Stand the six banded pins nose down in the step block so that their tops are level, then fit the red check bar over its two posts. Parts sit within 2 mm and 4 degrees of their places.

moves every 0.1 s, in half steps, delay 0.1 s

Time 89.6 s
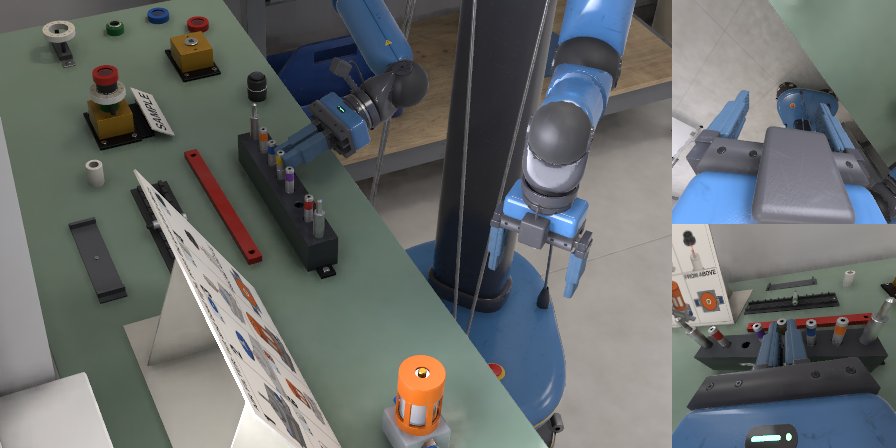C541 R482763591419527448446500584011e502724693 L568754520500600500412500548094e592719593

R500508500
R500506500
R500508500
R500510500
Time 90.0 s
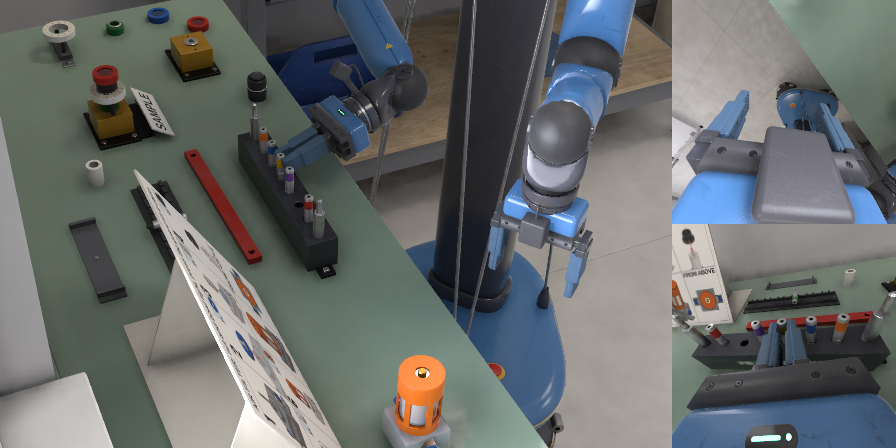C541 R482764591419526448446500584011e502724693 L568754520500600500412500548094e592719593

R500514500
R498500498500500500500
R498500500502500498500
hold
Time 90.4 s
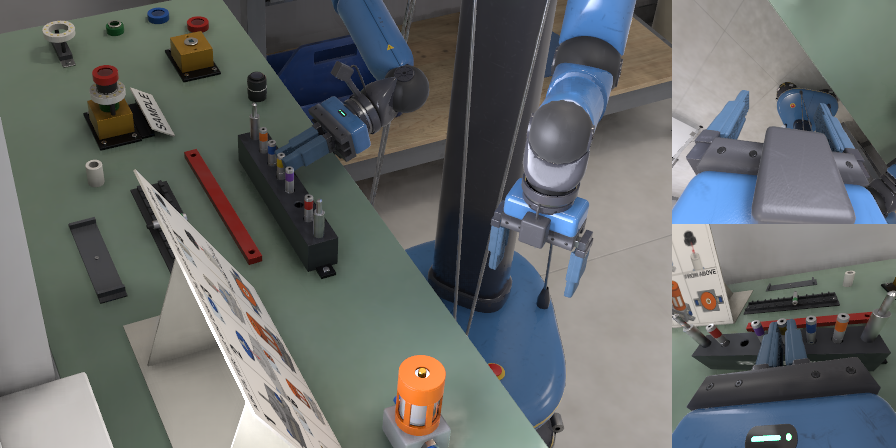C541 R482764591419525447446500584011e502725693 L568754520500600500412500548094e592719593

R500502500
hold
hold
R500502500502500498514
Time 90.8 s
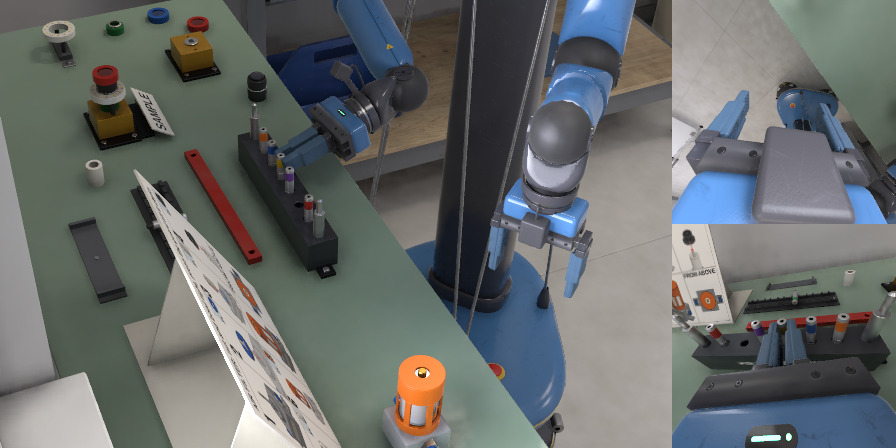C541 R482764591419526448446500584011e502725693 L568754520500600500412500548094e592719593

R500502500502500498508
hold
hold
hold
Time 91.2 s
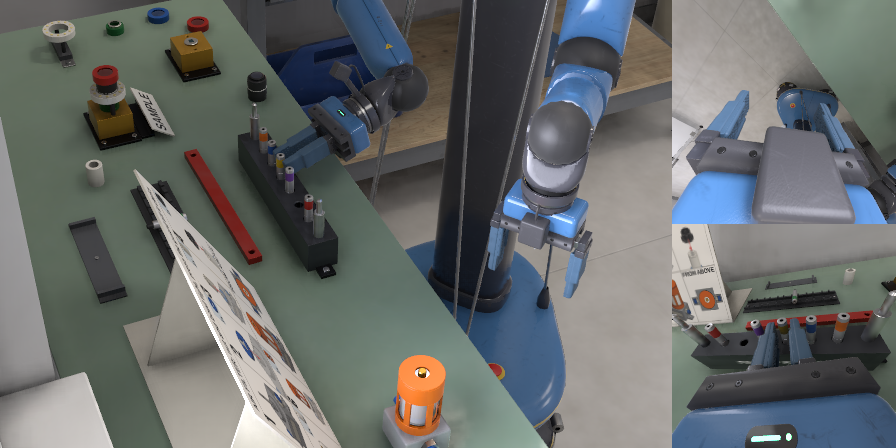C541 R482764591419527448446500584019e502725693 L568754520500600500412500548094e592719593

R500496500
R500492500
R500480500
R500466500
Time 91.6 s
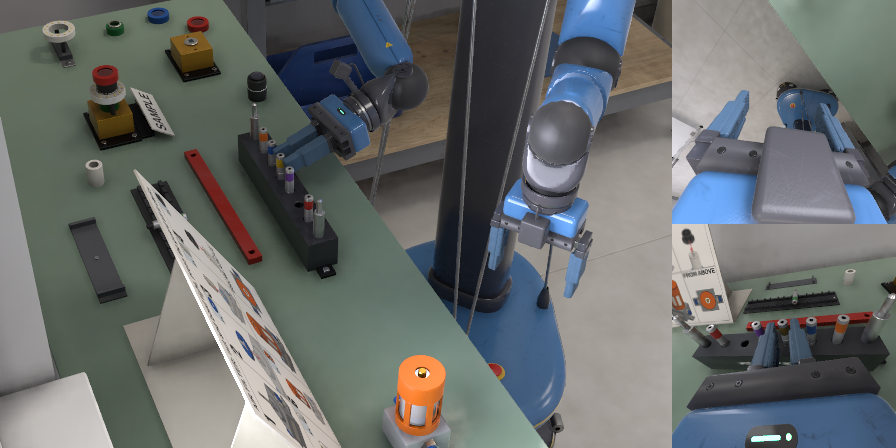C541 R482763591419527448446500584019e502725693 L568754520500600500412500548094e592719593

R496452501496504499500
R490444499491510493500
R479448495482522485500
R468458491470534476500
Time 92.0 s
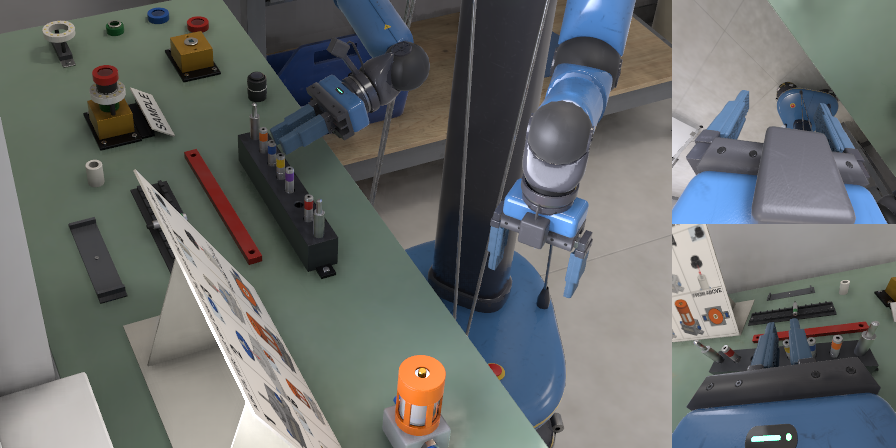C541 R480753591417528451450506587019e502724694 L568754520500600500412500548094e592719593

R462476487461544467500
R458492488454550462500
R458500490452554461500
R462502491452556463500
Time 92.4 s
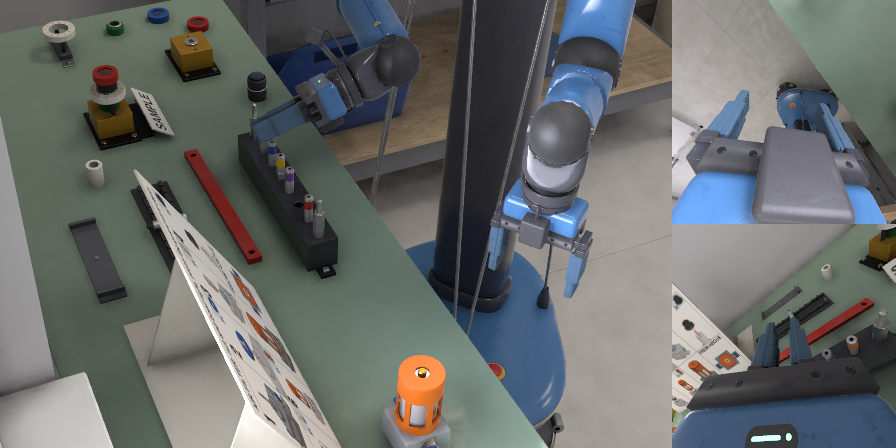C541 R472748589412538470488543590019e506726685 L568754520500600500412500548094e592719593

R464504491452556465500
R464504489453556467500
R464506489453558469500
R466508487453558469500
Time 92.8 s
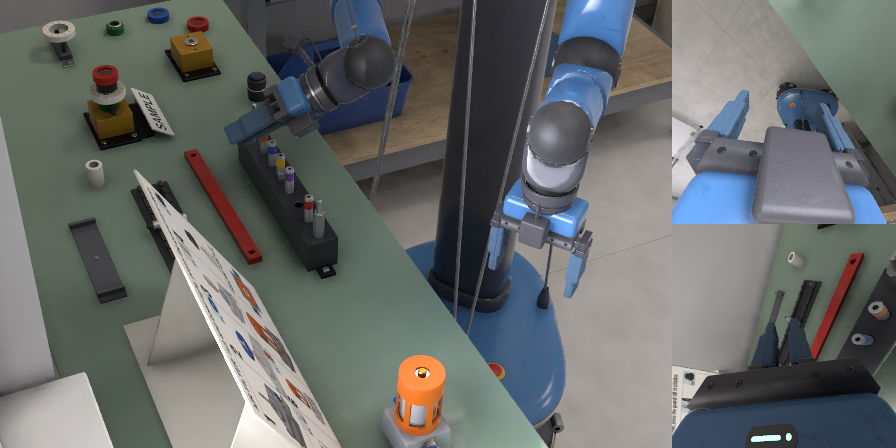C541 R463750586417556493543570557019e508725669 L568754520500600500412500548094e592719593

R467510485453558470500
R467512485453560470500
R467514485453560470500
R467516483453560470500
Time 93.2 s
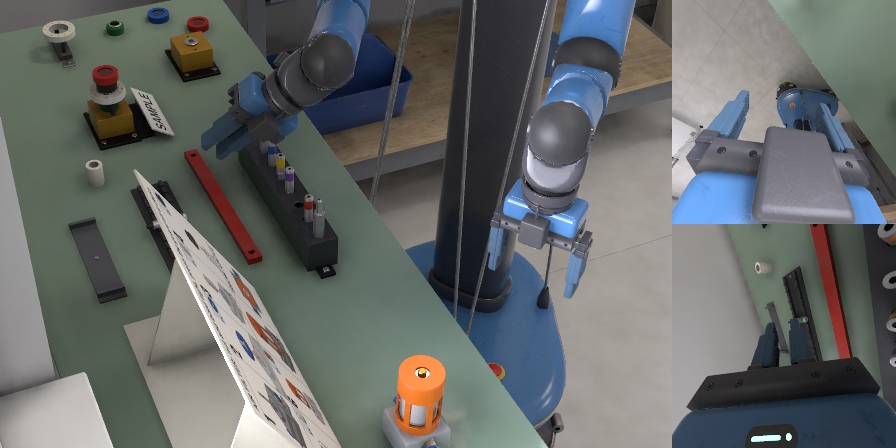C541 R456752583430571504571570511019e506724660 L568754520500600500412500548094e592719593

R469518482453560469500
R469518480453560469500
R467518479455560470500
R468518476457560470500
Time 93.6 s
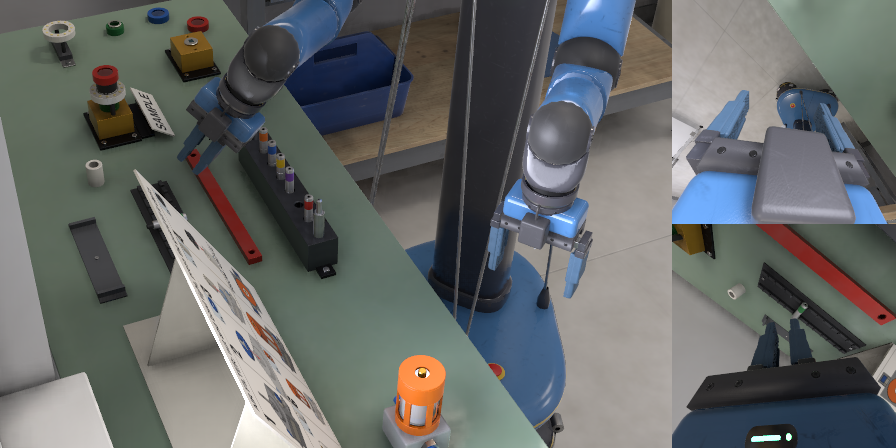C541 R449756578450587504576546455019e501722652 L568754520500600500412500548094e592719593

R469522478459560470500
R469528478463558469500
R477540483470550474500
R486552488477538481500
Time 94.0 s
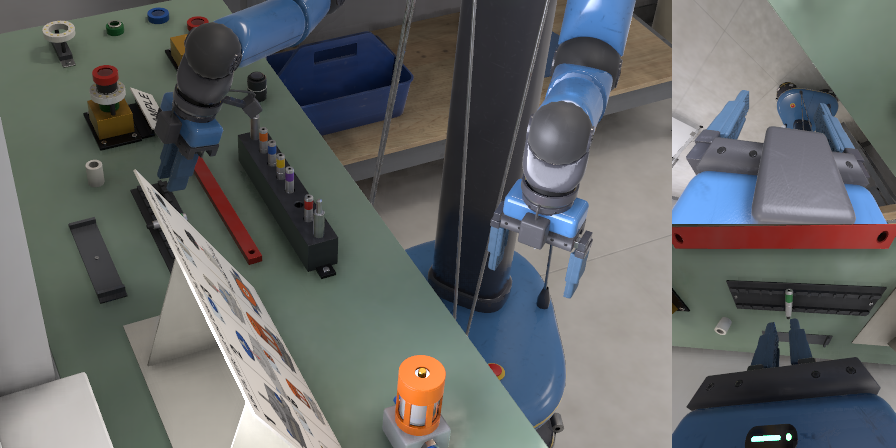C541 R442762573471596495553511416019e494720648 L568754520500600500412500548094e592719593

R495552495486520490500
R502540500493506495500
R505522503
hold
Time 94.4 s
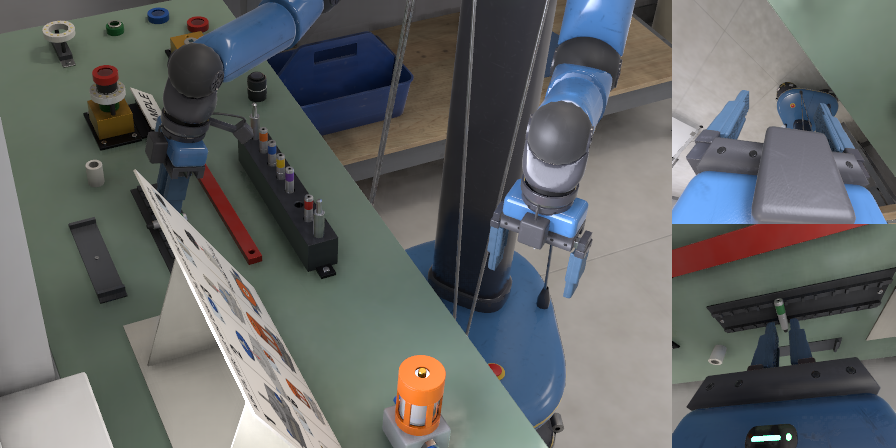C541 R441772573478597490541500409019e492720649 L568754520500600500412500548094e592719593

R500500500500500502500
hold
hold
hold
R505508505
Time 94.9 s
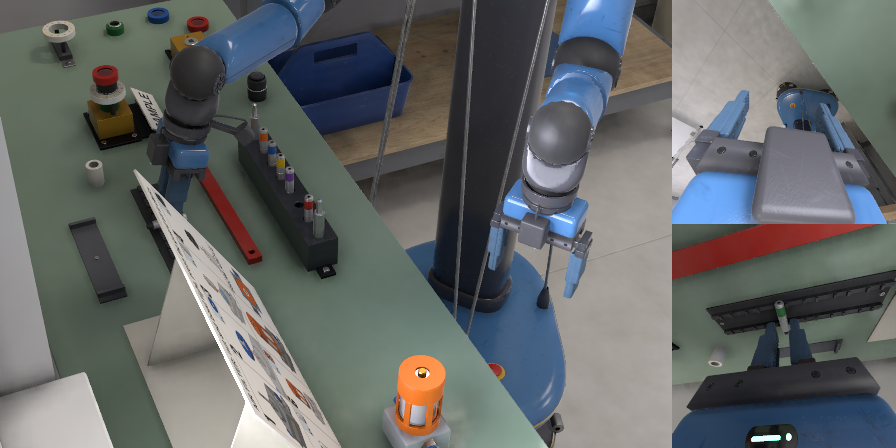C541 R441773573477597490541500409019e492720649 L568754520500600500412500548094e592719593

R509520509
R511526508
R511526504
R507520503
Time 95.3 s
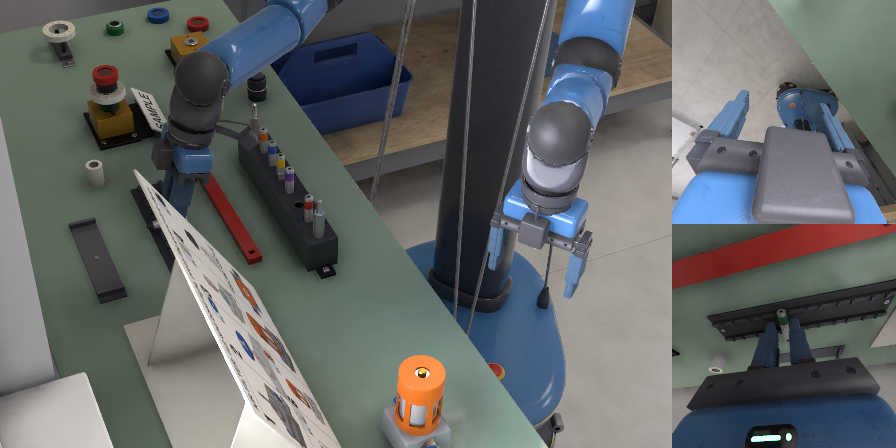C541 R443777574477597490541500409019e494721651 L568754520500600500412500548094e592719593

R502514502
hold
hold
R500504500500500500500
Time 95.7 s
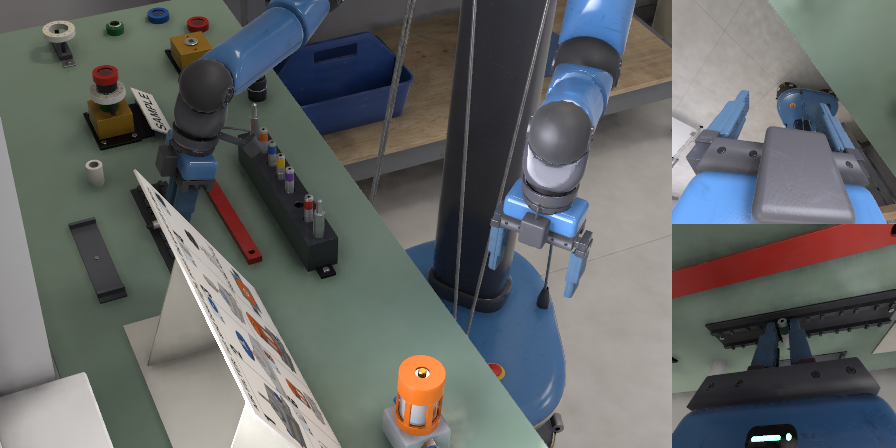C541 R443779574476597489541500409019e494721651 L568754520500600500412500548094e592719593

R500504500500500500481
hold
hold
hold
hold
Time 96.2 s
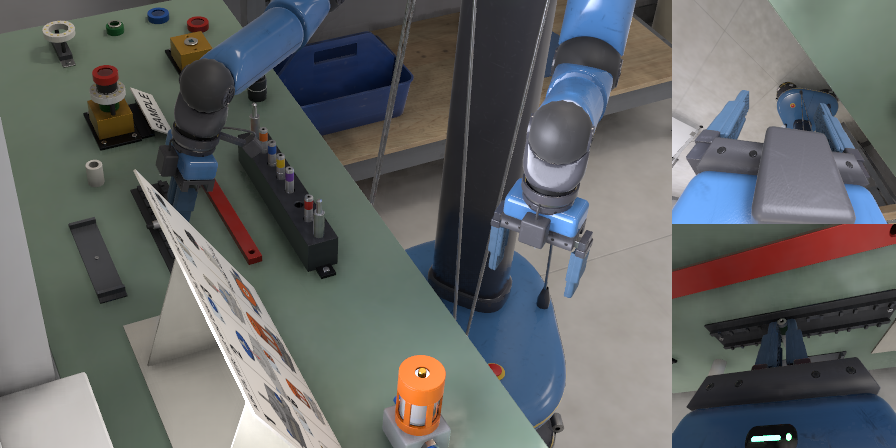C541 R444779574476597489541500409011e494721651 L568754520500600500412500548094e592719593

hold
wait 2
R500488502
R500470502
R504450499505492503500
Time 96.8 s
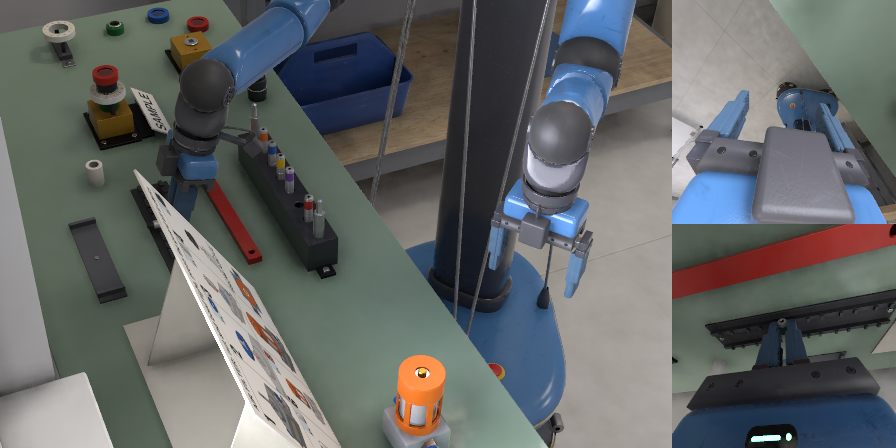C541 R444777574476597489541500409011e494721652 L568754520500600500412500548094e592719593

R512442502509482509500
R521446505517470518500
R529454508526458525500
R533460507533448530500
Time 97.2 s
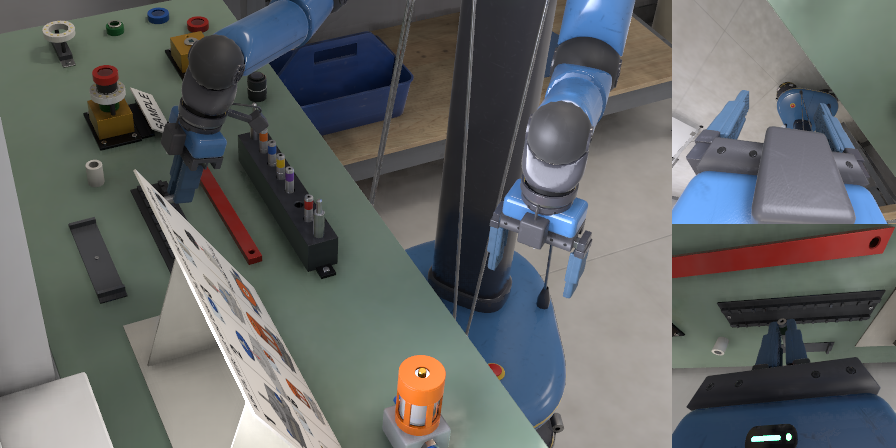C541 R446767575471595492553510416011e496721651 L568754520500600500412500548094e592719593

R535464507537442533500
R535468507539440533500
R535468507539440533500
R535472507539440533500
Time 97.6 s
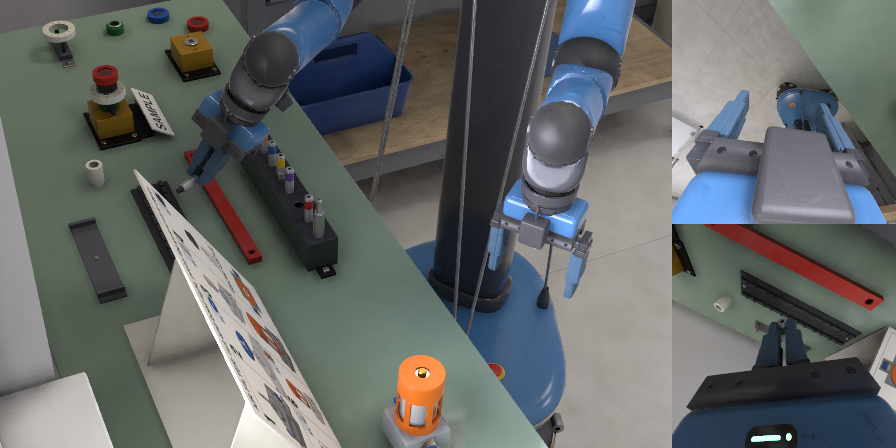C541 R454759576450587500576544452011e501722652 L568754520500600500412500548094e592719593

R533476505539440531500
R533480501539440531500
R532484499541440530500
R532484499541442530500
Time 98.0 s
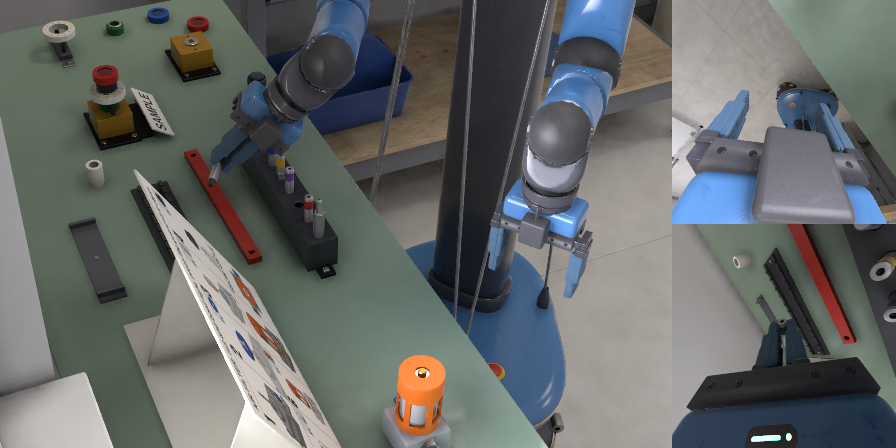C541 R461753577431573497572569504011e506724658 L568754520500600500412500548094e592719593

R530486500543442532500
R532488497543442532500
R532488497543444534500
R534488497544446536500
